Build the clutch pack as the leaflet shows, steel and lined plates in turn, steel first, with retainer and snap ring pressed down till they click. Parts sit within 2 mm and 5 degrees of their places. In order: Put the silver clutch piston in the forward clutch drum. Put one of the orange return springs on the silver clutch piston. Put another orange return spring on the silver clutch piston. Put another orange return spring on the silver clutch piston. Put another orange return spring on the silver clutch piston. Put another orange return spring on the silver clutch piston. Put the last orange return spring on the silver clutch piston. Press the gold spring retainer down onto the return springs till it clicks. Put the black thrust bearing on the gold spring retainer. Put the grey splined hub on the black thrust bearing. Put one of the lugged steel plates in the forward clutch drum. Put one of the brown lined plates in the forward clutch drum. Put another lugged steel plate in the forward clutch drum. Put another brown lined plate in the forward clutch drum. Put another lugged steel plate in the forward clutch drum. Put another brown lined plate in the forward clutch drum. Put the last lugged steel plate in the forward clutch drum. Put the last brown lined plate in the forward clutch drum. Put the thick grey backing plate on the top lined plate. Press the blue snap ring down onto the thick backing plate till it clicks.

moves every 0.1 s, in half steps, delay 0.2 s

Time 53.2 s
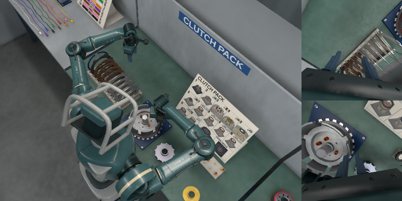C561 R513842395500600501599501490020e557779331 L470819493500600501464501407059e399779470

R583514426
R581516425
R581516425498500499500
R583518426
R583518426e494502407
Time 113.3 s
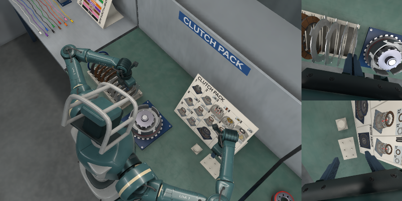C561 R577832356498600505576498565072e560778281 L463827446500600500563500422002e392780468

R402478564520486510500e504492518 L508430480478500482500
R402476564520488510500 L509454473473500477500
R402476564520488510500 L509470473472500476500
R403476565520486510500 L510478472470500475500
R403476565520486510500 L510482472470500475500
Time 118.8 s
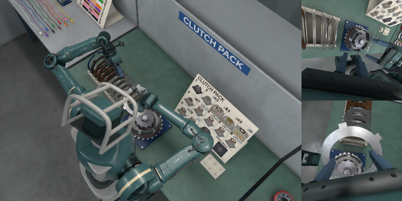C561 R479821418471585543555478580095e550771343 L455803451529589465556455431024e372785457

R517534480472518488500 L462536561529500522500
R517532480472518488500 L461534563529500522500
R518532478472518488500 L462540561528500524500
R518532478473518486500 L464554560527500523500
R517536480473518486500 L472564546522500518500
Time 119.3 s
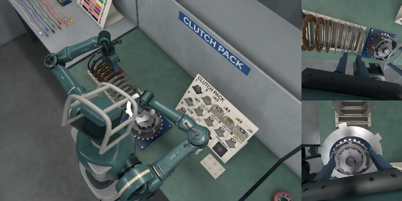C561 R484830413486596524567491574095e545767348 L445813467509599489562486423024e372786457

R515542479471518487500 L482562527513500509500
R513548484474518489500e488506519 L493546510e490510493
R508550488482514491500 L499524502502500501500
R504540493488508494500
R499520497
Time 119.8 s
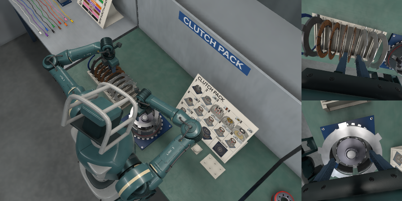C561 R487842408499600503577499564095e539769355 L441826474500600500563500422024e370787455

R500504500 L500498500
hold
hold
hold
R500512500 L502520501
R498524499 L501538503
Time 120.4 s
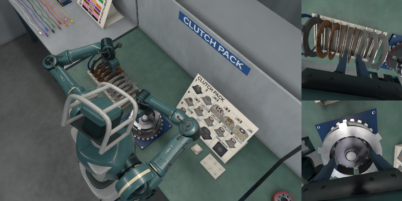C561 R488845408500600500578500563095e538770356 L441826474500600500563500422024e370787455

R497528501 L499546502
R497522501 L500540500
L500524500
R500502500
hold
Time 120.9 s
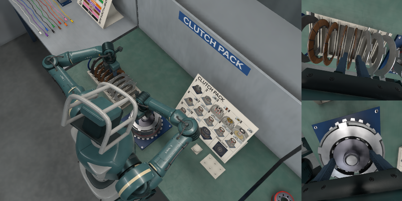C561 R487850408500600500578500563095e538773358 L441835474500600500563500422024e369787454

hold
R500498500500502500490 L501500498500500500476
R500498500500502500490
R500500500500500500490 L500500500
R500500500500500500487
hold
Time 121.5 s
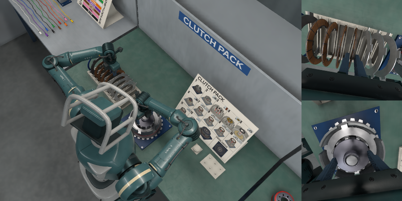C561 R487850408500600500578500562082e538773358 L441835474500600500563500422006e369787454

hold
hold
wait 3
Re501500498 Le498486499
hold
Le497480496
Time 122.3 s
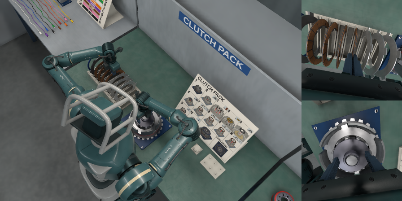C561 R487850408500600500579500562072e538773358 L441835474500600500563500422003e369786454

Re500502500 Le498480499
hold
Le499480497
Le499480497
Le499478497
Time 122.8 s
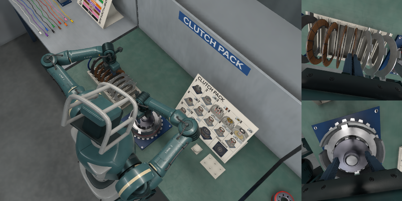C561 R487850408500600500579500562072e538773358 L441835474500600500563500422003e369782454

Le501480498
Le501478498
Le501478498
Le501478498
Le504472497
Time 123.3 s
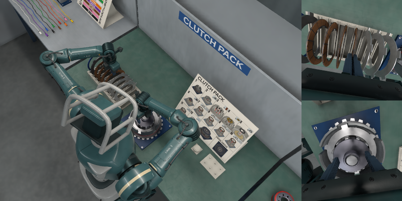C561 R487850408500600500579500562072e538773358 L441835474500600500563500422003e369776454

Le506466497
Le505466496
Le505466496
Le509458496
R500498500 L500496500e513452493
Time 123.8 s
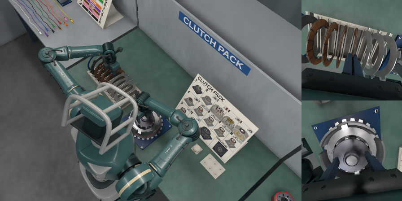C561 R487850408500600500578500562072e538773358 L441835474500600500563500422003e370768453

R502474501502500501500 L500474500e506462489
R499444502504500502500 L500444500
R495426506513500509500 L500416500
R489426512522500518500 L500400500
R486434518527500523500 L502392501
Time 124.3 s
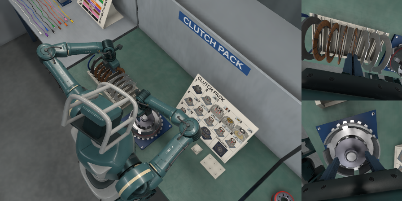C561 R487840409497600504578500562072e540769355 L441825474500600500563500422003e371759450

R484442519528498524500 L500390500e502464483
R484444519530498525500 L502392496e506458483
R485444517530500525500 L507396490499500497500e510462485
R485446517530500525500 L521428468489500490500e505484494
R484446519530500525500 L536468444478500482500e500506504
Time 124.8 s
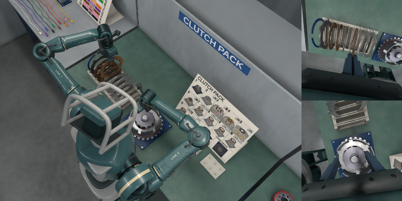C561 R483824413476593529578500563072e548768344 L442797473501600499563499422003e372751446

R484444519528500524500 L544498428471500478500e495526513
R486444518528500524500 L547512425470500475500e493534514
R488452514526500520500 L548518424470500475500
R490462511521500515500 L548520424470500475500
R494476508512500508500 L547518425470500475500
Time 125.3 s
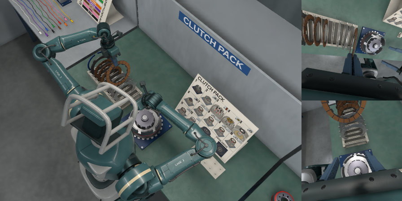C561 R479810418459575551578500563072e554773336 L453795456520595476560469426003e371756449

R498492504504500505500 L547518425470500475500
L546516425469500477500
L545516426471500478500
L538512439474500480500
L532510451480500483500
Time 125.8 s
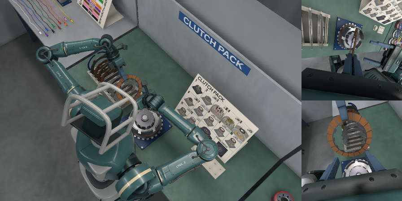C561 R478807419455570555578500563072e555774334 L465800436539579453550439439003e370767453

L519504472488500489500
hold
L500500500
hold
R498500499
R493510505
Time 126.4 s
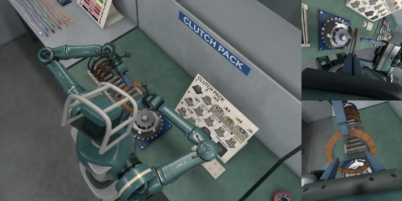C561 R478807418456570555578500563072e555774334 L469801430545571445545429445003e370769453

R487520511
R485524515500498500500
R485524512502498501500
R491516509
hold
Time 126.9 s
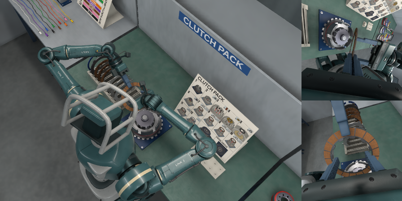C561 R475812421455570555577500563072e553776338 L469801430545571445545430445003e370769453

hold
hold
R500500500500500500517
hold
hold
hold
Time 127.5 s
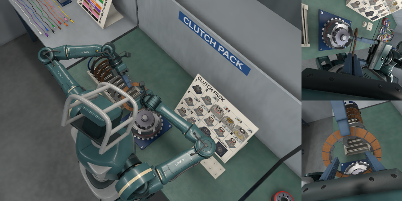C561 R475812422455570555577500563082e553777338 L469801430545571445545430445003e370769453

hold
hold
L500500500500500500521
hold
hold
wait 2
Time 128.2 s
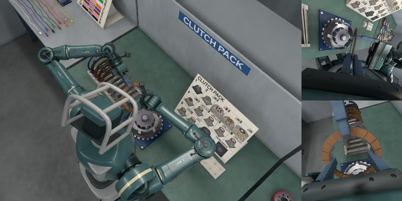C561 R475813422455570555577500563086e553777338 L469801430545571446545430445016e370769453

hold
L495490506
L484472519
R502504496497500496500e497486501 L475470532504500502500
R507514490489500490500 L475488539514500512500
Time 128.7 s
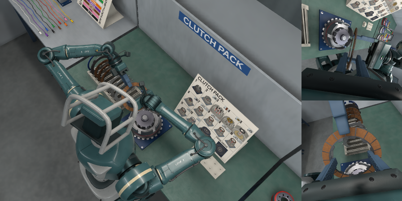C561 R475812422455570555577500563086e553777338 L468798432545571445545430445024e369768452

R512526486482500486500 L480510539522500518500
R518536482478500482500 L487526534527500523500
R520540479473500479500 L489532530527502523500
R519540476471500478500 L488534528527502521500
R521542477472500476500 L488534528527500521500
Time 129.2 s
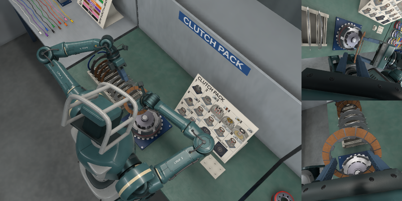C561 R478820418465583543577500563086e551772341 L463801441532586460554448433024e372766453

R521540477473500477500 L489532526529500522500
R521540477473500477500 L491532527528500524500
R521538477473502477500 L490534528527500521500
R521542477473502477500 L489542530527500521500
R518546478473500479500 L487552529527500521500
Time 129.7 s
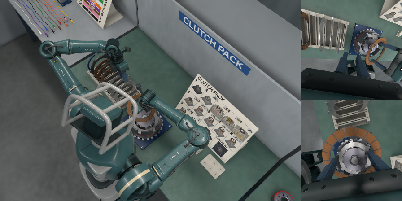C561 R484831412484597520578500563086e545768348 L460810448514598483561478424024e378755453

R516550481474500480500 L490560524522500518500
R511554488481500484500 L494560515514500512500
R505544494488500489500 L496548507506500505500
R501524498 L499524502
hold
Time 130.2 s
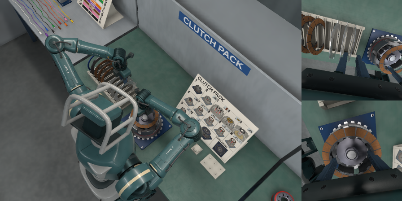C561 R487844408500600500578500563086e538770356 L458824453500600499563500422024e386748455

hold
hold
R500512500 L501520498502500501500
R500524500500502500500 L501542498
R498528499 L501550498
R498520499 L500544500
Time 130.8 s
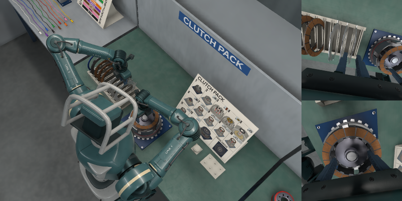C561 R487847408500600500578500563086e538772357 L458828453500600500563500422024e388748456

R498512499 L500526500
L500510500
hold
hold
R500498500500500500490 L500498500501500498476
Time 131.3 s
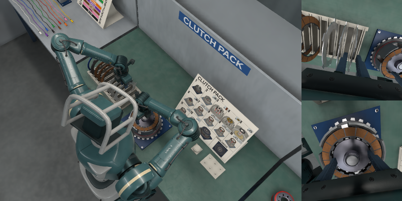C561 R487850408500600500578500562086e538773358 L458835453500600500563500422024e390750458

R502498501500500500490
R500498500500500500491
R500500500
hold
hold
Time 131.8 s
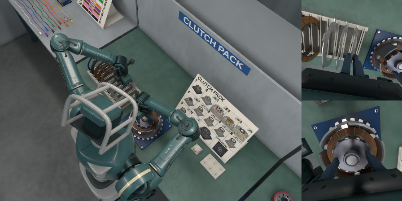C561 R487850408500600500578500562072e538773358 L458835453500600501563500422003e389750458

hold
hold
R500468500502500501500 L500472500
R499438502504498502500 L500440500
R496426507513490505500 L501410498
R491434513524484510500 L502400496496500498500
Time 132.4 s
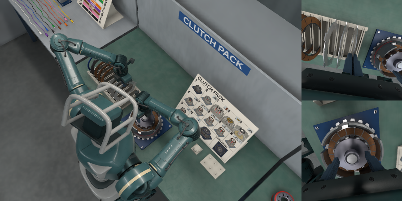C561 R487844408500600501578500563072e539770356 L458829453500600501563500422002e388748456

R489442517529480513500 L510410485487500491500
R488450514529478513500 L515430472477500484500
R488456514529478513500 L517454462473500477500
R485456515528480515500e527500465 L518470460472500476500
R485454515528480515500 L519482458469500477500
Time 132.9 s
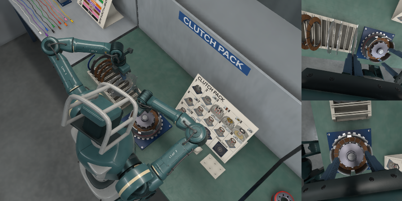C561 R484829412487596524566490574072e545767347 L461809448511598487562483423002e380751453

R488454514529480513500 L520484461469500477500
R488454514529480513500 L520484461470500475500
R486452513529480513500 L518482460470500475500
R486452513529480513500 L518482460470500475500
R487454511529480513500 L517482462471500478500
